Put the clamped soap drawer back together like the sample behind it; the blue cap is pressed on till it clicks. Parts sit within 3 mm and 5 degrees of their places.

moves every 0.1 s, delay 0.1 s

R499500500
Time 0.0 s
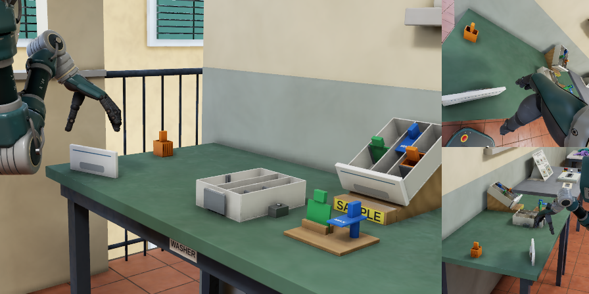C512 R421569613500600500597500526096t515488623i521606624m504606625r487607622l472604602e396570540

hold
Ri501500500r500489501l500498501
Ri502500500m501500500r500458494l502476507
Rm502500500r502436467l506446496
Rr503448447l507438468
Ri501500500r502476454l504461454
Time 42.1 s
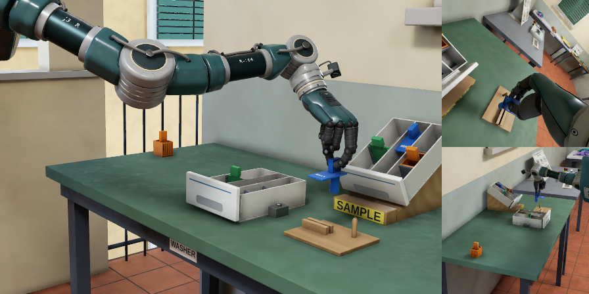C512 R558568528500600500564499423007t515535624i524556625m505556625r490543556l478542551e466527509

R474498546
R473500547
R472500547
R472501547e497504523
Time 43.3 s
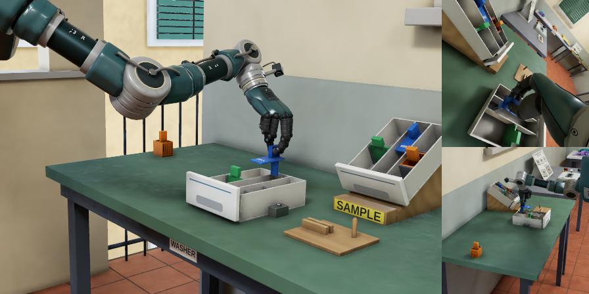C512 R534572573500600500564500423007t515535624i524556625m505556625r490543556l478542551e461535531

hold
hold
R497499502497501499500
R496500503495501499500
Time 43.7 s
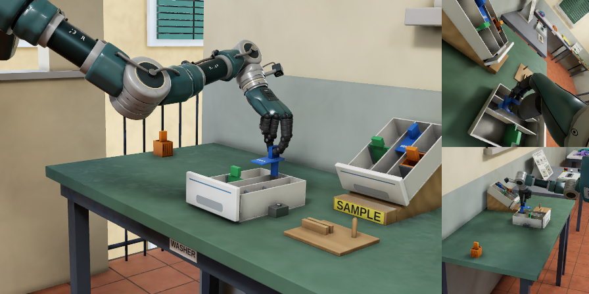C512 R534572573500600500564500423007t515534624i524555625m506557625r490543556l478542551e461535531

R496504503
R497508501498500500500
R498509500
R499507500
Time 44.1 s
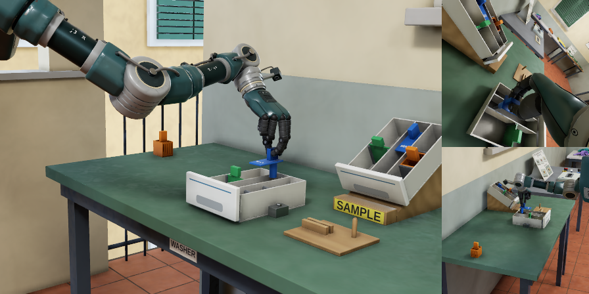C512 R533573574500600495563496423007t515534624i524555625m506557625r490543556l478542551e461535533

R499506500
R498507500
R498508500
R498509501
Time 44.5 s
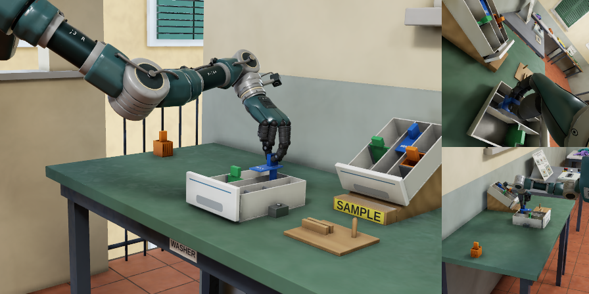C512 R533577574500600495563496423007t515534624i524555625m506557625r490543556l478542551e460536534

R498509501
R498507501
R498504501
R499501501
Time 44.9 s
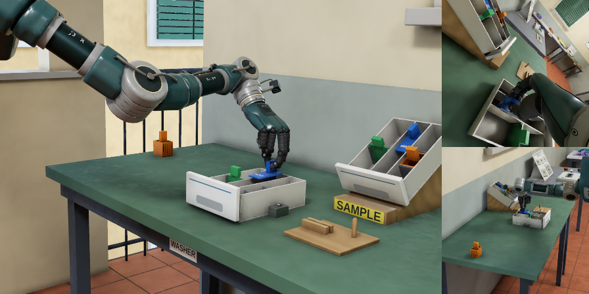C512 R533581574500600494563496423007t515534624i524555625m506557625r490543556l478542551e459537534

R499500501
hold
hold
R501500501499504503500
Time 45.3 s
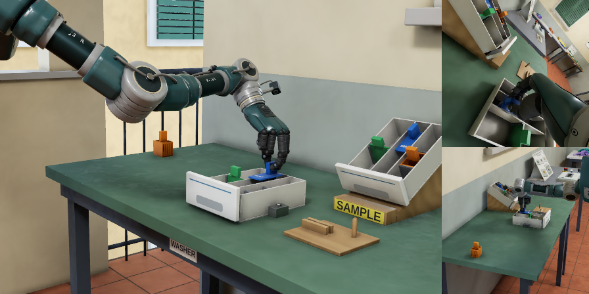C512 R533582574500600494563496423007t515534624i524555625m506557625r490543556l478542551e459537534

R502502502498506505500
R501502503498505504500
R499503501
R498504500501500499500t503520493i497489495m500491496
